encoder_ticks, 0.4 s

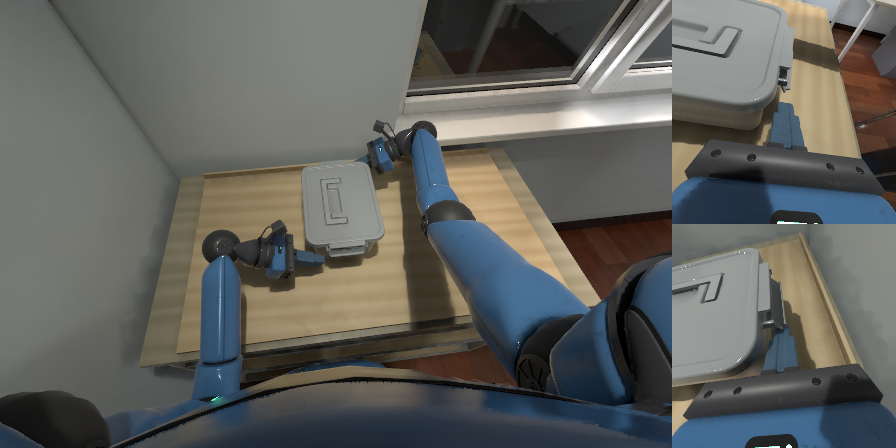R joints 10 48 41 60 -98 84, 682 -129 88, 1 87 -50, 100 -1 0, 0. L joints -5 -3 118 61 -99 114, 398 -4 84, 0 -87 -50, -100 1 0, 0. Torso joints 596. Base. Camera 100 -9 708, 54 -7 -84, -13 -99 0
2163,2590,2517,2728,936,3006,0,1995,2012,3393,2740,925,3343,0,596,0,0,2048

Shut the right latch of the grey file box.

2162,2636,2448,2726,949,2987,0,1951,2019,3388,2723,958,3366,0,596,0,0,2048
